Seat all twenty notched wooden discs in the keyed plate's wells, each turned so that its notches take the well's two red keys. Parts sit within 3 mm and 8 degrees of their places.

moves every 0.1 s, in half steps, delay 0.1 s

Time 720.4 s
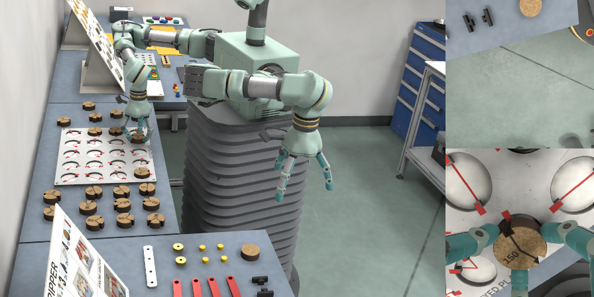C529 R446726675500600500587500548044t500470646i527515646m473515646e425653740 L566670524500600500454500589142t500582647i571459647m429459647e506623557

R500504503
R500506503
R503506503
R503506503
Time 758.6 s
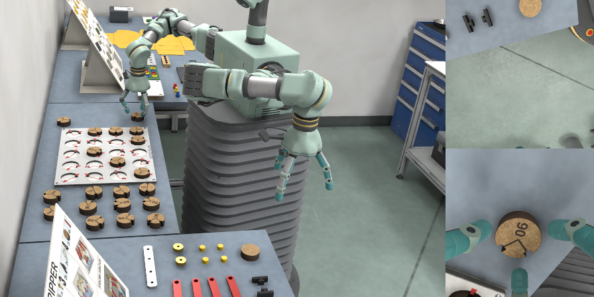C529 R438725729500600500598500520059t500462646i532519646m468518646e461652794 L565670524500600500454500589142t500582647i571459647m429459647e505623556

hold
R503502500
R503506500
R503514500
R500516500
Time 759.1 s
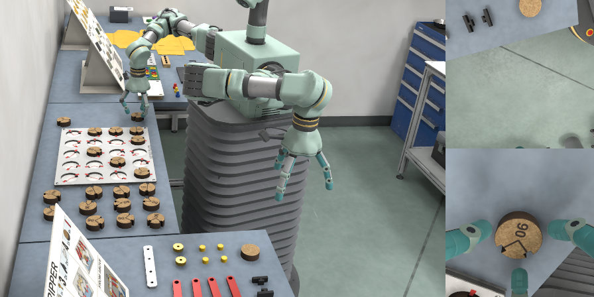C529 R438726729500600500598500520059t500462646i532519646m468518646e461652793 L565670524500600500454500589142t500582647i571459647m429459647e505623556

R500518500
R501514502
R501510502
R503506500
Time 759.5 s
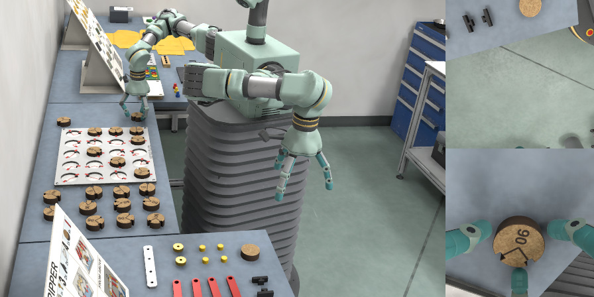C529 R438729729500600500598500520059t500462646i532519646m468518646e460653793 L565670524500600500454500589142t500582647i571459647m429459647e505623556

hold
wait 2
Rt500503500i497498500m503498500
Rt500511500i490494500m510495500
hold
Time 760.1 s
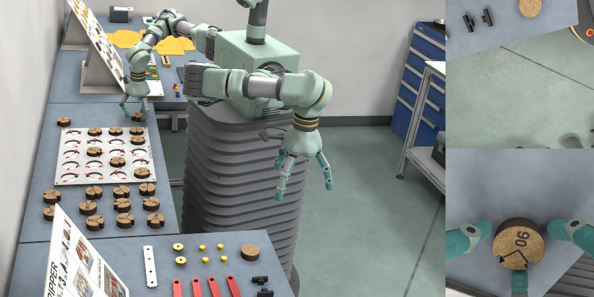C529 R438730729500600500598500520056t500464646i531518646m469518646e460653793 L566670524500600500454500589142t500582647i571459647m429459647e505623556

Rt500501500i498499500m502499500
Rt500504498i494496497m507496497
Rt500509496i487492494m513492494
R500498500t500512496i484491494m516491494
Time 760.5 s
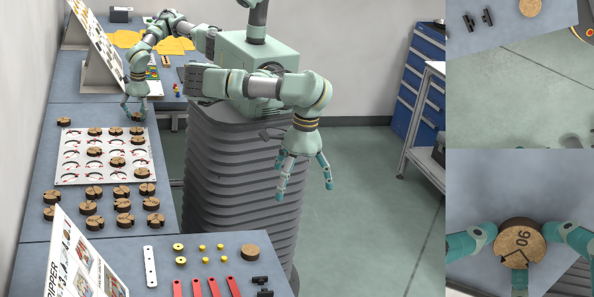C529 R438730729500600500598500520046t500468646i527515646m473515646e460653793 L566670524500600500454500589142t500582647i571459647m429459647e505623556

hold
Rm514492494
hold
hold
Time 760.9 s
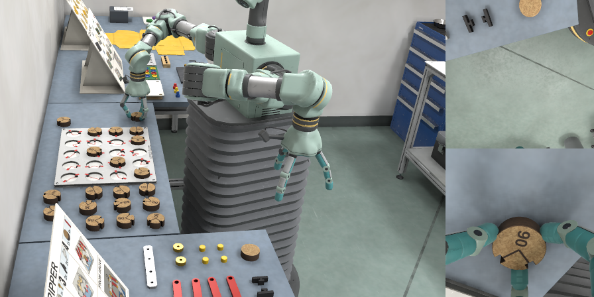C529 R438730729500600500598500520045t500469646i526515646m474515646e460653793 L565670524500600500454500589142t500582647i571459647m429459647e505623556

R503486500
R503474500
R500458497500496500500
R495452494500490500500
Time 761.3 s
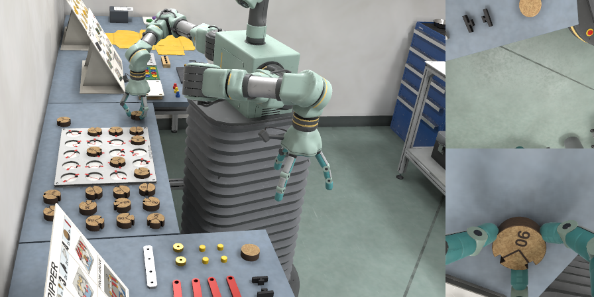C529 R438727729500600500598500521045t500469646i526515646m474515646e461652793 L565670524500600500454500589142t500582647i571459647m429459647e505623556

R487458488500478500500
R480468480500466500500
R474478475500458500500
R470482471500454500500
